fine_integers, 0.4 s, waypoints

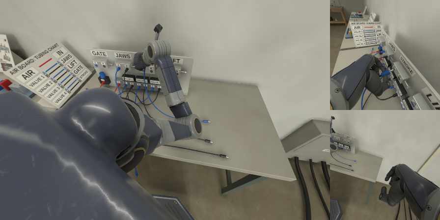R 381 -475 1271, 1 45 -90, 82 51 26, 10, tips 17 29 106, 18 64 108, 6 44 74, -10 40 66, -21 39 59. L 411 600 1148, 53 38 -76, 60 -80 1, 2, tips 18 -34 106, 18 -57 108, 6 -45 63, -10 -43 56, -22 -42 51. Base. Head 50 50. Camera 83 57 1515, 41 49 -77, 77 -64 0
38085,-47451,127081,-13311,-25456,-6041,959,1722,2935,10646,1766,6410,10807,643,4377,7380,-977,4011,6634,-2110,3897,5926,41131,59964,114817,-26296,-8756,-9731,237,1777,-3401,10584,1835,-5750,10777,643,-4525,6255,-1009,-4321,5590,-2176,-4162,5103,0,0,0,8722,8716

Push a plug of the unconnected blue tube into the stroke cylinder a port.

38092,-47402,127091,-13310,-25457,-6042,940,1724,3007,10588,1763,6403,10807,638,4405,7379,-983,4015,6640,-2152,3968,5860,38750,64328,106793,-27392,-9676,-6827,14,1906,-4409,10116,2087,-4655,10124,644,-4597,6174,-1019,-4330,5576,-2128,-4159,5116,17,17,-4,8699,8716
